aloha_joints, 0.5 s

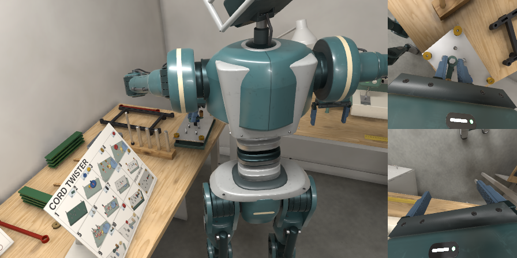R joints 68 88 -95 135 -110 72 -130, 273 -332 166, 0 0 -100, 0 100 0, 110. L joints 65 35 -85 93 67 -97 -9, 440 205 126, -11 26 -96, 92 38 0, 23. Torso joints 501. Base. Camera -781 176 869, 84 2 -55, -3 -100 -7
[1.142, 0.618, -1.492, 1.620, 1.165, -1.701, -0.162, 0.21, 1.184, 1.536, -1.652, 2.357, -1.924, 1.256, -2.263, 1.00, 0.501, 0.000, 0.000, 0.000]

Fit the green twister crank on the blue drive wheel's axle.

[1.144, 0.512, -1.407, 1.363, 1.227, -1.724, 0.027, 0.16, 1.184, 1.536, -1.652, 2.357, -1.924, 1.255, -2.263, 1.00, 0.501, 0.000, 0.000, 0.000]
